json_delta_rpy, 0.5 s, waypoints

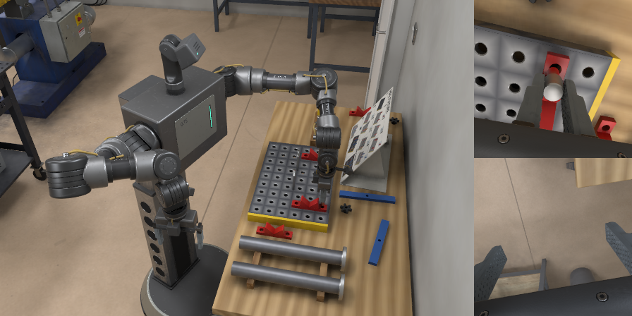R 376 -384 1172, 0 0 -100, 90 45 0, 110. L 546 226 953, 0 0 -100, 38 -92 0, 20. Base. Camera 1069 -999 2238, -47 61 -64, 81 58 -3

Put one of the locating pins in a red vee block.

{"right": {"position": {"x": -0.3, "y": 0.3, "z": -0.2}, "rotation": {"roll": -0.1, "pitch": 0.0, "yaw": 0.8}}, "left": {"position": {"x": 0.5, "y": -1.3, "z": -9.5}, "rotation": {"roll": -0.4, "pitch": 0.4, "yaw": -0.4}, "grip": 0.00}, "base": {"forward": 0.1, "left": 0.0, "turn_left": -0.1}}
